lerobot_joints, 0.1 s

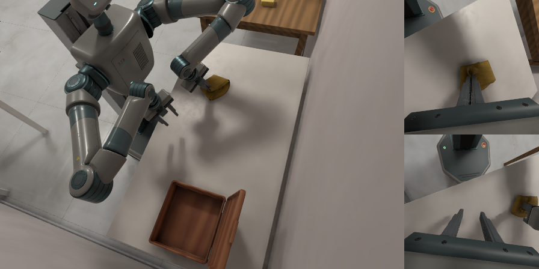R joints 100 43 -82 144 -80 83 -60, 379 -125 97, 6 19 -98, 29 94 20, 50. L joints 107 17 -103 131 100 -97 96, 417 119 50, 11 39 -91, 24 88 41, 4. Torso joints 530. Base. Camera 858 -447 1042, -30 31 -90, 85 51 -11
{"right_j1.pos": 100.3, "right_j2.pos": 43.0, "right_j3.pos": -82.3, "right_j4.pos": 144.4, "right_j5.pos": -79.6, "right_j6.pos": 82.5, "right_j7.pos": -60.3, "right_grip.pos": 39, "left_j1.pos": 107.3, "left_j2.pos": 16.6, "left_j3.pos": -103.4, "left_j4.pos": 131.1, "left_j5.pos": 99.7, "left_j6.pos": -96.9, "left_j7.pos": 96.0, "left_grip.pos": 3, "t1.pos": 529.6, "forward.pos": 0.0, "left.pos": 0.0, "turn_left.pos": 0.0}

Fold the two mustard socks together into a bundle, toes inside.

{"right_j1.pos": 100.3, "right_j2.pos": 43.0, "right_j3.pos": -82.3, "right_j4.pos": 144.4, "right_j5.pos": -79.6, "right_j6.pos": 82.5, "right_j7.pos": -60.3, "right_grip.pos": 39, "left_j1.pos": 107.0, "left_j2.pos": 16.0, "left_j3.pos": -103.6, "left_j4.pos": 130.8, "left_j5.pos": 99.3, "left_j6.pos": -96.8, "left_j7.pos": 95.9, "left_grip.pos": 0, "t1.pos": 529.6, "forward.pos": 0.0, "left.pos": 0.1, "turn_left.pos": 0.0}
